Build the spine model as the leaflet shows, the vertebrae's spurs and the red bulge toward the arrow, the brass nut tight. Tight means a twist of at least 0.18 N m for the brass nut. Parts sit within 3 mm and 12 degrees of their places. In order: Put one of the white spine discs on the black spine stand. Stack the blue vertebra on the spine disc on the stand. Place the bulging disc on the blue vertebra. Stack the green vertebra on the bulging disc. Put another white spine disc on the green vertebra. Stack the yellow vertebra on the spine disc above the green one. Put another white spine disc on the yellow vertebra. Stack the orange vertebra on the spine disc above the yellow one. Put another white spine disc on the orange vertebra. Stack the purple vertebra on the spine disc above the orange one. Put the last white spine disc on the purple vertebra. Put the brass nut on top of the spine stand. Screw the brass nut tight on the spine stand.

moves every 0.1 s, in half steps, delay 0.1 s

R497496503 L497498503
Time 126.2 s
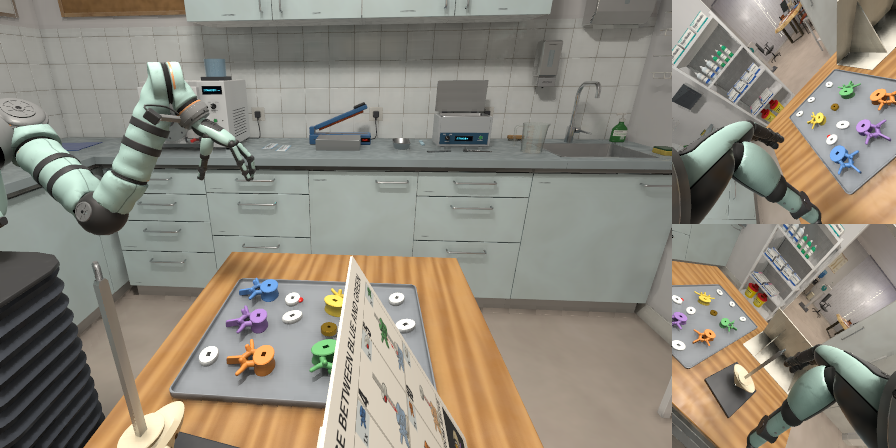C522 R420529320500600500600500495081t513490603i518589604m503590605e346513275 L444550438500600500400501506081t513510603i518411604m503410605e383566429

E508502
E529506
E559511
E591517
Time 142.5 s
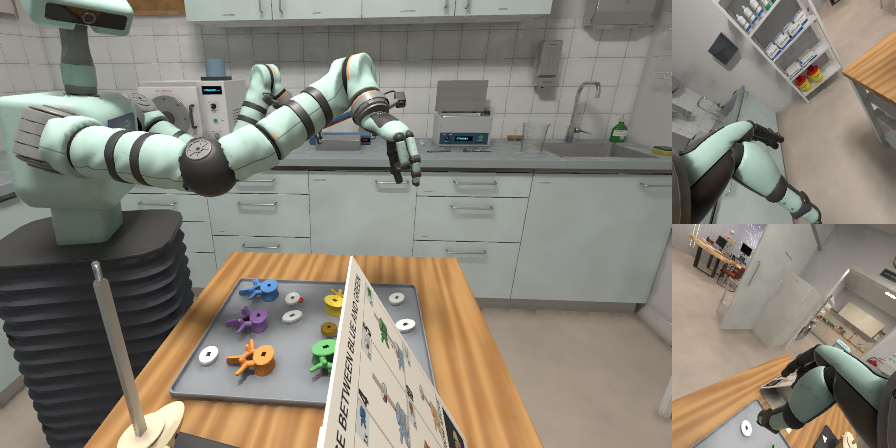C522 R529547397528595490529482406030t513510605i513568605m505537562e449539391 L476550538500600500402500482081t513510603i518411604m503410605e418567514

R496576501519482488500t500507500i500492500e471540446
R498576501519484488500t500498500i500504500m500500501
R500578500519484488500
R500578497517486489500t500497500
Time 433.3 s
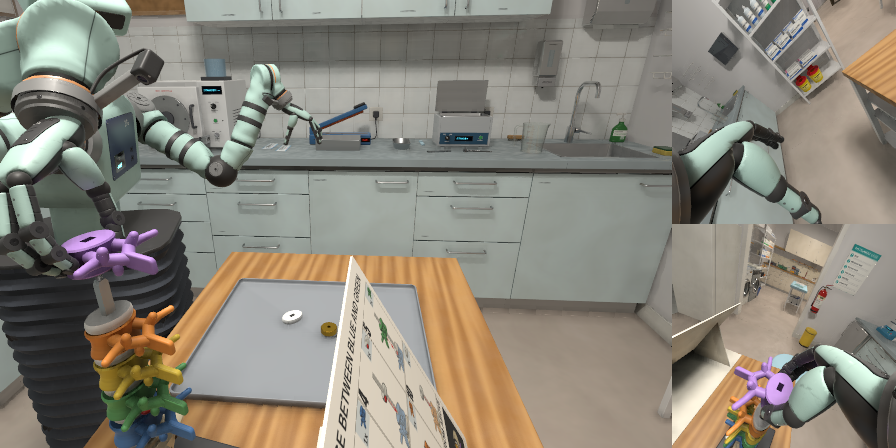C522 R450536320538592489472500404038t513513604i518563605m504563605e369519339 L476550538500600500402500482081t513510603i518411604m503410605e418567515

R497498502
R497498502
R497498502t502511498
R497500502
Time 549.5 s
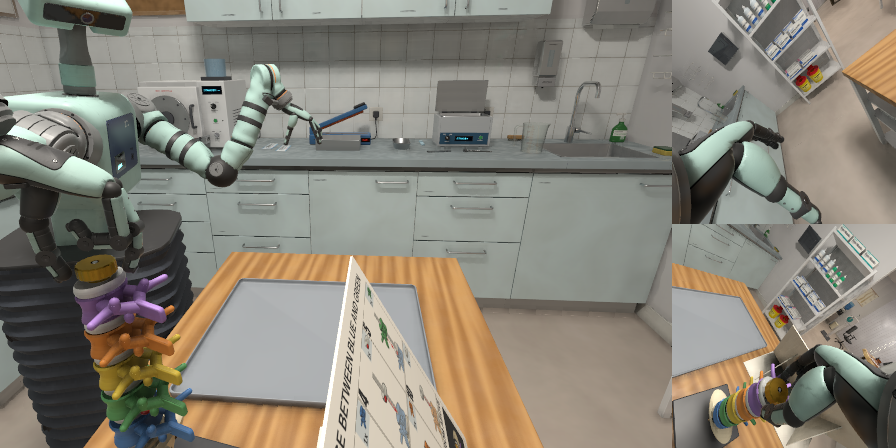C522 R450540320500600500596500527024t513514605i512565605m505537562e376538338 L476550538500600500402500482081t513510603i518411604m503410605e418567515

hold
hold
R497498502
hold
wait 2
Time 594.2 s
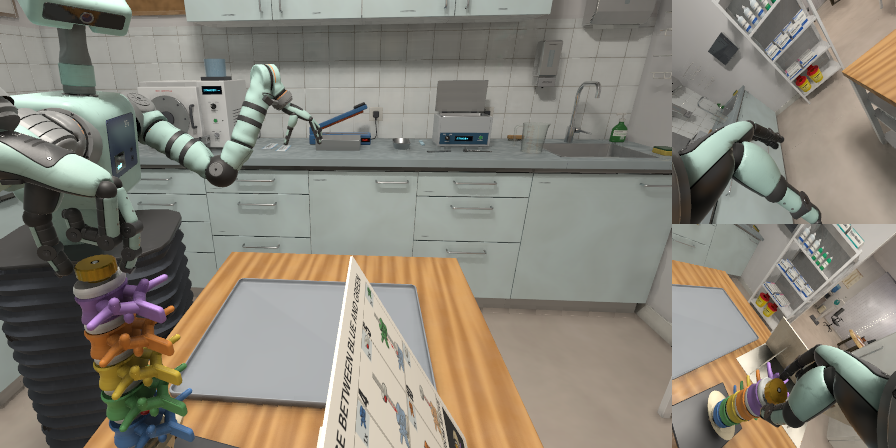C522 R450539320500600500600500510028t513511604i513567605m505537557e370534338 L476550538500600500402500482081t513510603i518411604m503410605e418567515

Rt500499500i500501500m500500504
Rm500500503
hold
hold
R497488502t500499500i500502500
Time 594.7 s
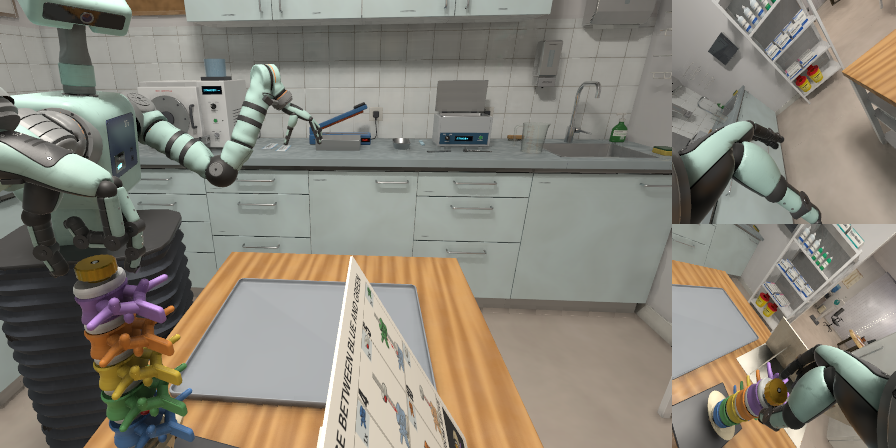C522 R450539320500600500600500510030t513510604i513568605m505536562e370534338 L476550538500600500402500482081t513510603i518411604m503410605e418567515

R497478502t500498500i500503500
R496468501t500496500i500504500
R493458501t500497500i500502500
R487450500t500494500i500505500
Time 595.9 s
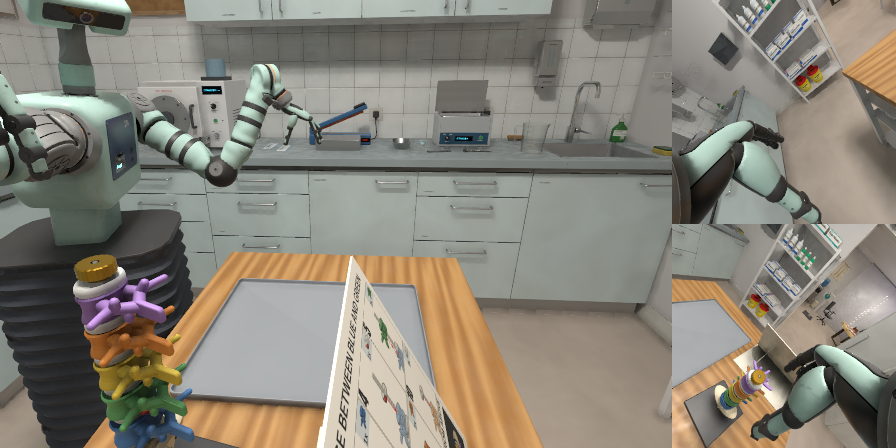C522 R434516316501600506600499500053t512495605i513584605m505536562e366523338 L476550538500600500402500482081t513510603i518411604m503410605e418567515

R480486497503504500500t500495499
R487492500t500495499
hold
hold
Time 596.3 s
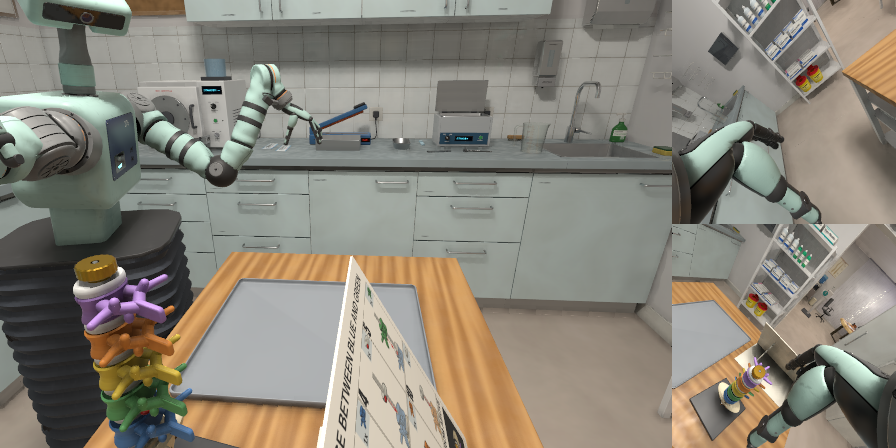C522 R432515316501600507600500499059t512490603i513587605m505536562e365522338 L476550538500600500402500482081t513510603i518411604m503410605e418567515

hold
hold
hold
hold
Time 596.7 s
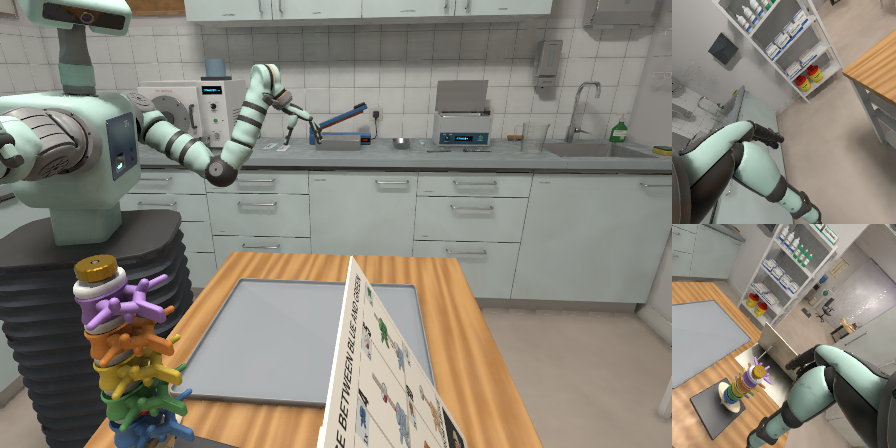C522 R432515316500600507600500499060t513489603i513587605m505536562e365522338 L476550538500600500402500482081t513510603i518411604m503410605e418567515

hold
hold
hold
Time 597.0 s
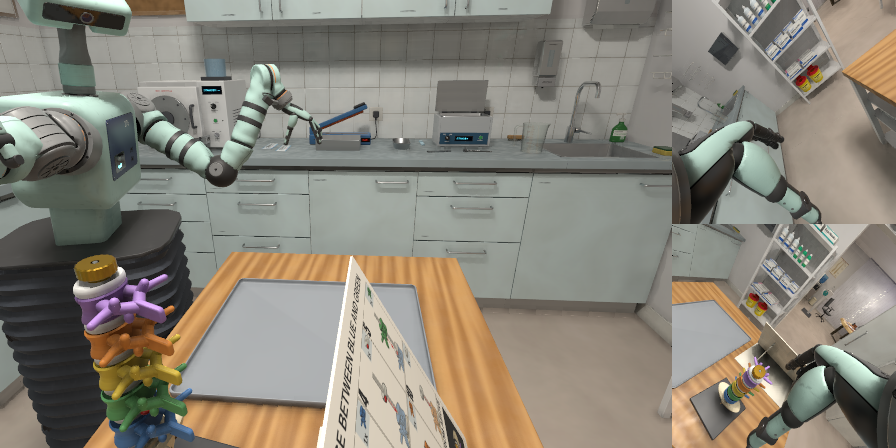C522 R432515316500600507600500499060t513489603i513587605m505536562e365522338 L476550538500600500402500482081t513510603i518411604m503410605e418567515

hold
hold
hold
hold
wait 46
done
